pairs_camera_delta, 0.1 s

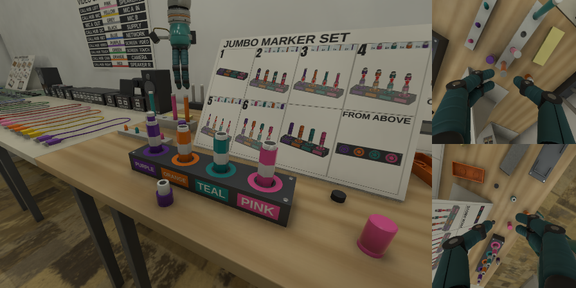R 313 -103 137, 1 91 42, 2 42 -91, 39, tips 0 -29 145, 12 28 146, -12 28 146. L -97 -186 533, 0 91 41, -5 -41 91, 32, tips 0 25 146, 12 -24 147, -12 -24 147. Base. Head 40 25. Camera 205, 0 -91 -42

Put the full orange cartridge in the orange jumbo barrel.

R: position x=+0 y=-1 z=-1 grip=+1 thumb thumb_x=+0 thumb_y=+0 thumb_z=+0 index index_x=+0 index_y=+0 index_z=+0 middle middle_x=+0 middle_y=+0 middle_z=+0 | L: position x=+0 y=+5 z=+6 rotation rx=+0.5 ry=-2.9 rz=-1.3 thumb thumb_x=+0 thumb_y=+0 thumb_z=+0 index index_x=+0 index_y=+0 index_z=+0 middle middle_x=+0 middle_y=-1 middle_z=+0 | base forward=+0 left=+0 turn_left=+0.0 | head pan=-0.1 tilt=+0.0
